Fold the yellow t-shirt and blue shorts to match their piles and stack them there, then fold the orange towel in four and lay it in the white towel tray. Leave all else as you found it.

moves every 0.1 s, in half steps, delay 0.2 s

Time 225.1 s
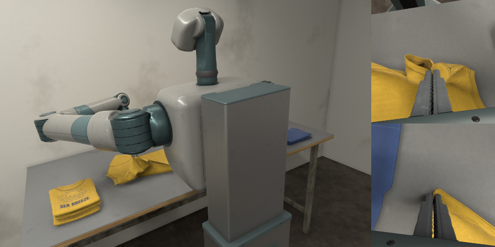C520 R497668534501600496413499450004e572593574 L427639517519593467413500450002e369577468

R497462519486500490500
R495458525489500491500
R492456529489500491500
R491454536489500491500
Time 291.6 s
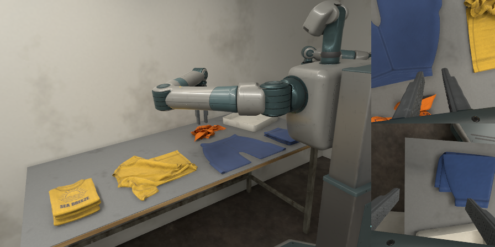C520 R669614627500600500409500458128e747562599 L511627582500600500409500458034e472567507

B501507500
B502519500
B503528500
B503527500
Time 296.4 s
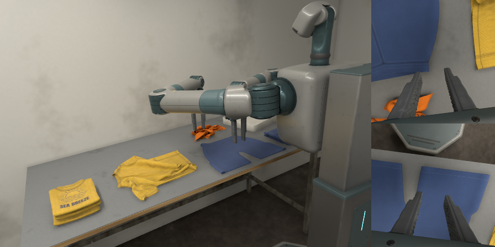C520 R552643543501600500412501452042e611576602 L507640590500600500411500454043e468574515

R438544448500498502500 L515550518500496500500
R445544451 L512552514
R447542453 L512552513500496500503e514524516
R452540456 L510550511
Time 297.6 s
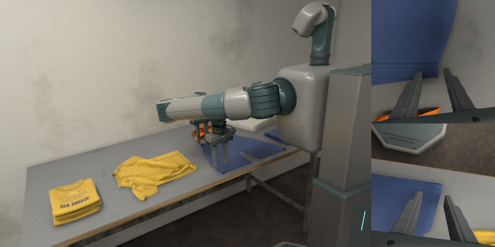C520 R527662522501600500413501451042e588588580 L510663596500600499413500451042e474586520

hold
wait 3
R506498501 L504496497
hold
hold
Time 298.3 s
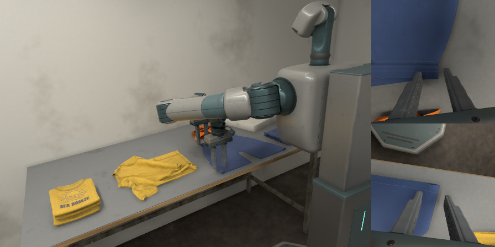C520 R527663522500600500413501451042e588588580 L510664596500600499413500451042e474586520

L504496499
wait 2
R504510497 L502510500502500500500
R504520497502500498500 L502520498504500497500
R504526497503500495500 L502526498503500495500
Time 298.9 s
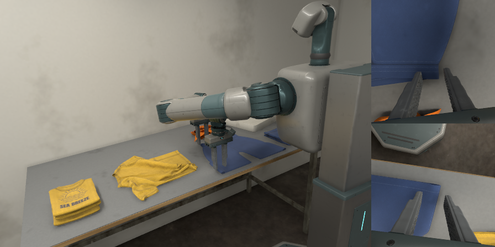C520 R527663522500600500413500451042e588588580 L510663596500600499413500451042e474586520

R504522497503500495500 L502522498503500495500
R504516497 L502516498
R504512499502500498500 L502510500502500498500
R504508499 L504508499
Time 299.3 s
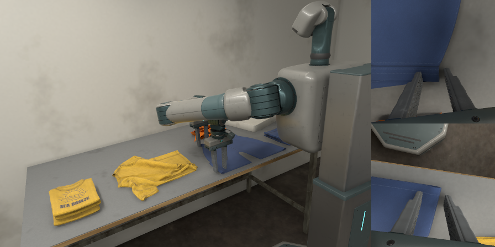C520 R528667522503600502413503451042e587590578 L510668596503600501413503451042e473589518

R504506499 L502506500
R504504497
hold
hold
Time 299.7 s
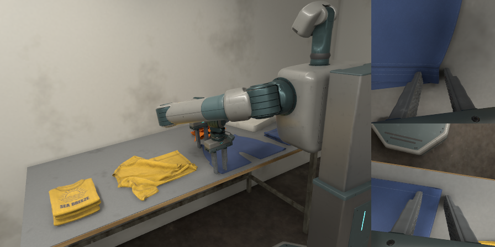C520 R528669522504600502413504451042e587591577 L510669596504600502413504451041e473590518

hold
R504498501500500500495 L504500499500500500495
R506498501500500500489 L506500499500500500490
R506498503 L508500501
R506498503500500500494 L508500501500500500494
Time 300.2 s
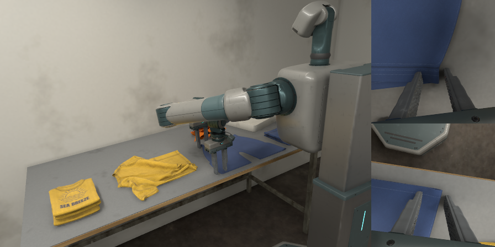C520 R528669522504600502413504451031e587591578 L510669596504600502413504451032e473590518

R508498503 L510500503
R509500505500500500495 L508500503500500500495
R509500505 L510500503
R508500503500500500495 L508500503500500502494
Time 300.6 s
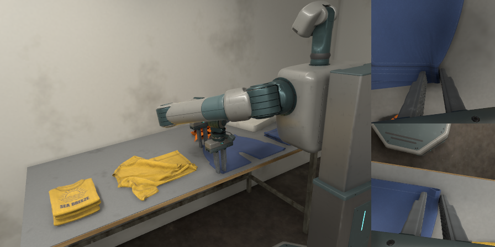C520 R529669522504600502413504451020e588591578 L511669596504600502413505451021e474590519

R508498503 L510500503
R508498503500500500494 L508502503500500502495
R508498503 L510502503
R508500503500500500497 L508502503500500500497
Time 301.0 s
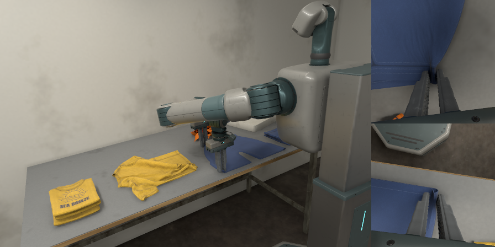C520 R530669523504600502413504451010e589591579 L512669597504600502413504451010e474590520

R508500503 L508502503
R510502503 L508502503
R511502505 L510502503
R511502505 L510502503
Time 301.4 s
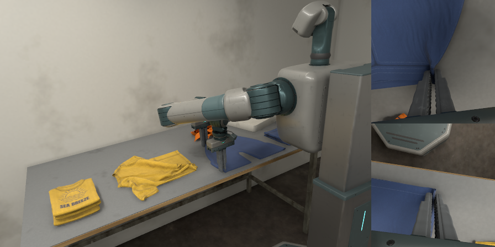C520 R531668523503600502413504451006e589591580 L513669597504600502413504451008e475590520

hold
hold
L506502501
hold
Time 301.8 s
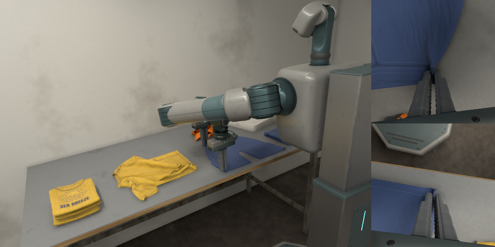C520 R531668524503600502413504451006e590590581 L514669598504600502413504451008e475590521

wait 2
R506474503500500500500 L506486503498500502500
R511446507498500502500 L506472503
R513426508497500505495 L509460505499500504500e507476519
R517422508497500506500 L511456505497500506500e507470519
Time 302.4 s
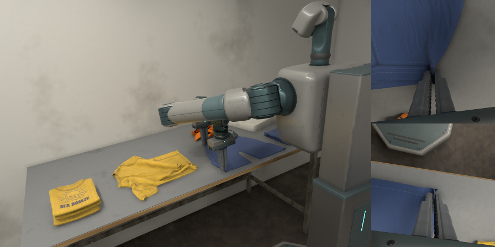C520 R532665524503600502413504451005e590589582 L514668598503600501413503451008e476590522

R523426507497500506500 L513456506497500506500
R526432511 L515460506497500506500
R519452507499500504500 L511472505
hold
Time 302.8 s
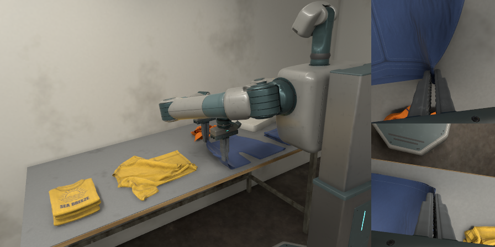C520 R535653526500600500413499451003e594582587 L516661599500600500413499451008e477585525

hold
L504496499
R504498499
R504498499
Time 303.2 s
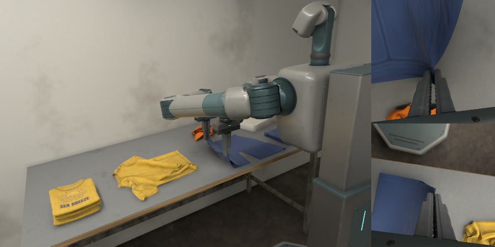C520 R536650527499600500413499450003e595580589 L516659600499600499413498451008e477584526

hold
hold
R515478506498500502500 L508486503500500502500
R528456514 L515476508499500504500
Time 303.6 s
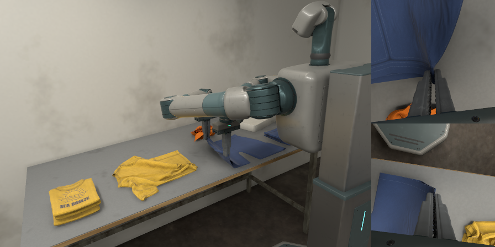C520 R536650527499600500413498450003e595580589 L517659600499600499413498451008e477584526

R543442522497500505500 L524466513497500506500
R550440525497500505500 L528466514
R556444527497500506500 L530468514497500506500
R558444528497500506500 L530470516497500506500
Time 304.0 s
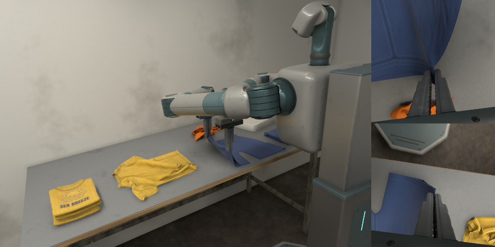C520 R542642530496600498413496451003e600576595 L520655602496600498413495451007e480581530

R563450532497500505500 L535470517497500506500
R565454535497500505500 L539474519497500506500
R570460537497500505500 L541478521497500506500
R572466537497500505500 L541480521497500506500
